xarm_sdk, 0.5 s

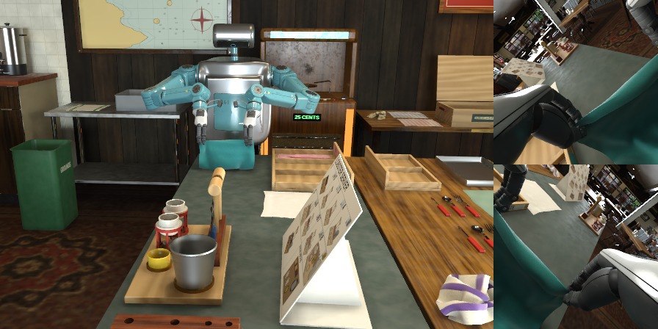R 557 -97 133, 0 0 -100, 100 5 0, 0, tips 15 37 125, 20 50 125, 3 48 125. L 559 99 133, 0 0 -100, -100 5 0, 0, tips 16 -41 123, 22 -55 125, 4 -55 125. Base. Camera 2459 190 601, -96 -5 -28, -5 100 1
right.set_servo_cartesian([556.7, -97.1, 133.2, -179.8, 0.0, 93.0])
right.set_gripper_position(0)
right.move_thumb(14.8, 36.9, 125.3)
right.move_index(19.6, 49.9, 125.4)
right.move_middle(3.2, 47.7, 125.5)
left.set_servo_cartesian([559.3, 98.9, 133.0, 179.8, 0.0, -93.1])
left.set_gripper_position(0)
left.move_thumb(16.0, -40.6, 122.9)
left.move_index(21.5, -54.6, 124.5)
left.move_middle(4.1, -54.9, 124.7)
base.move(0.0, 0.0, 0.0)

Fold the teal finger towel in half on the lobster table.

right.set_servo_cartesian([588.4, -97.1, 106.7, -180.0, -0.1, 93.0])
right.move_thumb(17.1, 57.6, 117.6)
right.move_index(19.4, 37.3, 120.6)
right.move_middle(4.3, 42.5, 122.6)
left.set_servo_cartesian([589.4, 97.9, 106.4, 180.0, 0.0, -93.1])
left.move_thumb(16.8, -49.9, 120.0)
left.move_index(20.7, -47.9, 121.6)
left.move_middle(4.3, -52.0, 123.4)
